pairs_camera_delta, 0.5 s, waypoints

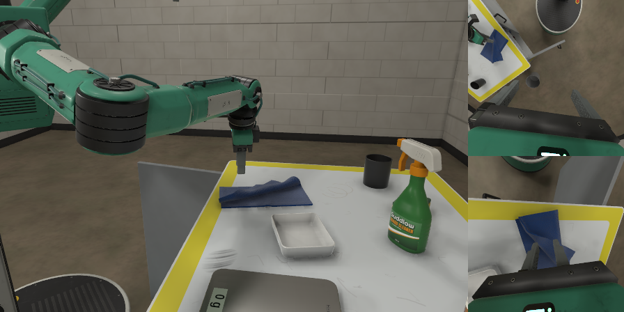R 18 25 917, -1 85 52, -5 -52 85, 30. L -163 -524 1115, 0 95 32, -58 -26 77, 110. Camera 763, 0 -95 -32

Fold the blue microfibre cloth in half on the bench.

R: position x=+92 y=-64 z=+83 rotation rx=-12.6 ry=+0.4 rz=-0.5 grip=+6 | L: position x=+0 y=+0 z=+1 rotation rx=+0.0 ry=+0.0 rz=-0.1
